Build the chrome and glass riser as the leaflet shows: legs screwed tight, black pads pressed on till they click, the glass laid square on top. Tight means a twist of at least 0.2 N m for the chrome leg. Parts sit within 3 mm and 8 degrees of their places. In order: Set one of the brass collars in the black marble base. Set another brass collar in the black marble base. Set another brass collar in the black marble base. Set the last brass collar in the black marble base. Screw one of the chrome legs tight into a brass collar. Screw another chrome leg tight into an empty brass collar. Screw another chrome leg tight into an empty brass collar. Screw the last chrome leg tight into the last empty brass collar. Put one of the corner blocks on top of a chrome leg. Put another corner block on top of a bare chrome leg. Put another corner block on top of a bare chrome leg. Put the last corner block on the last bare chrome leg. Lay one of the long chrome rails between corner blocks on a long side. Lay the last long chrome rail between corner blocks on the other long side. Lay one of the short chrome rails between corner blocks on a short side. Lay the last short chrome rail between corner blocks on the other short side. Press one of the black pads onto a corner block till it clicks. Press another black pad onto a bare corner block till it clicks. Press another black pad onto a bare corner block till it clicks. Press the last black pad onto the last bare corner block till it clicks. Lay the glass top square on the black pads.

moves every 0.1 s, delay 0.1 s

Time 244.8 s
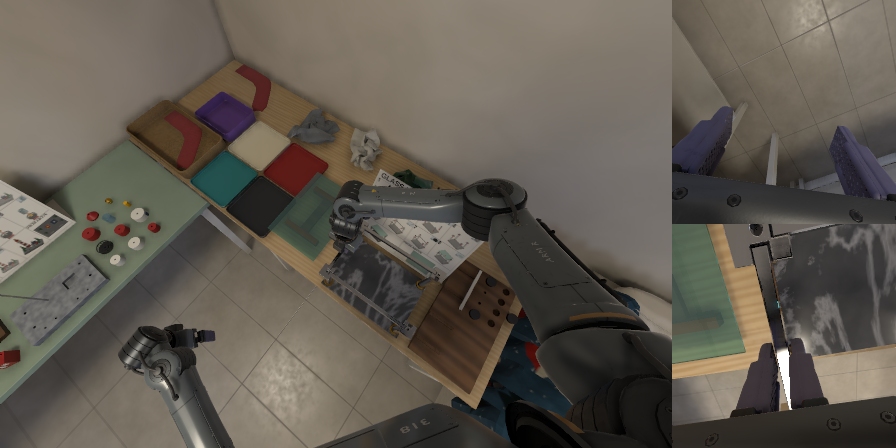C568 R510706313502600500582499442022e574606300 L397709239500600501405500469094e461651176 E483568

hold
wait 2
R503488498e507491504
R510476496500500500503
R528475493
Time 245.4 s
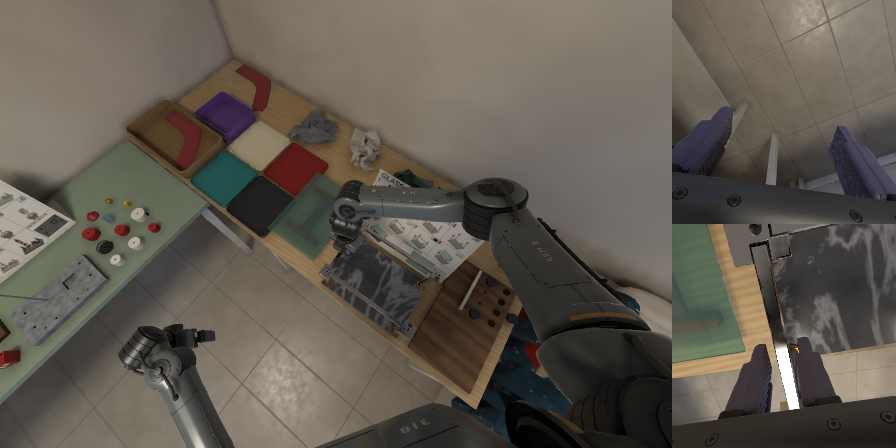C568 R510704312502600500581499442027e575604301 L397709239500600501405500469094e461651176 E483568

R547481488
R558487487
R562491489500501500503
R563492488500501500496
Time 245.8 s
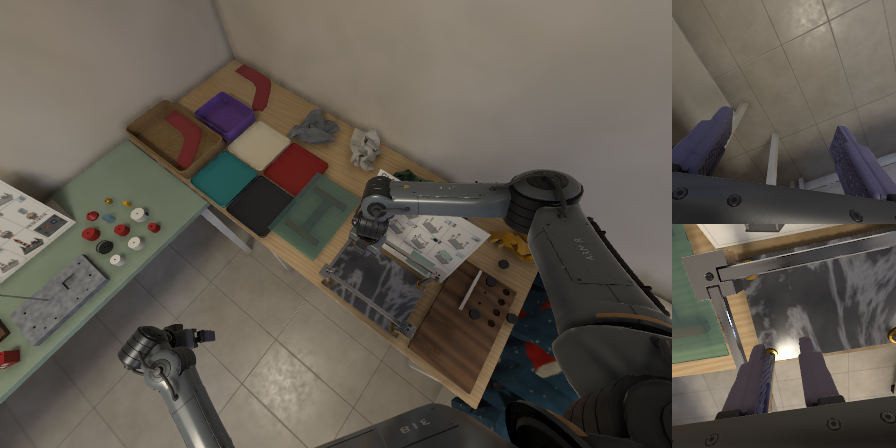C568 R528695308502600500581499442030e595598300 L397709239500600501405500469094e461651176 E483568

R563491487
R563492486
R562493485e552477467
R563493483e550474462
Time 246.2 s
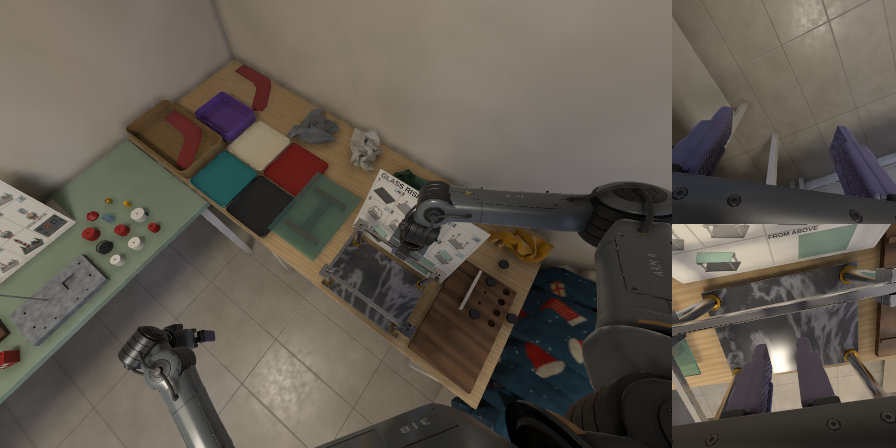C568 R556691303501600501581499441026e621591289 L397709239500600501405500469094e461651176 E483568

R564494483
R563502483
R561511485
R559524486
